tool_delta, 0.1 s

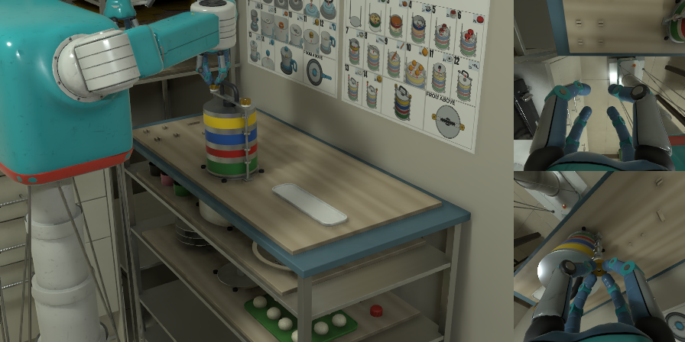R -120 514 1811, 0 100 1, 80 -1 59, 16, tips 0 -15 123, 14 0 123, 0 15 123, -14 0 123. L -368 450 1935, 0 100 1, 97 0 -23, 38, tips 0 26 123, 26 0 123, 0 -26 123, -25 0 123. Base. Camera 750, -1 39 92, 100 2 0

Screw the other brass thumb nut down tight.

R501500506500500548501t500500500i500500500m500500501r501500500 L500500500t500499500i499500500m500500500r500500500 B500500500
